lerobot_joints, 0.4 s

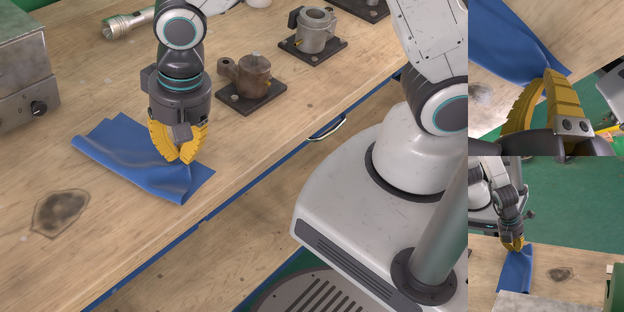R joints -46 27 113 39 71, 324 275 35, 0 0 -100, -43 -90 0, 1. Torso joints 461. Camera -117 680 635, 45 -55 -71, -73 -68 7
{"j1.pos": -45.9, "j2.pos": 27.3, "j3.pos": 113.5, "j4.pos": 39.0, "j5.pos": 71.2, "grip.pos": 1, "t1.pos": 461.2}

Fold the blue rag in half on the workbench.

{"j1.pos": -46.4, "j2.pos": 27.2, "j3.pos": 114.0, "j4.pos": 38.8, "j5.pos": 78.2, "grip.pos": 1, "t1.pos": 461.2}
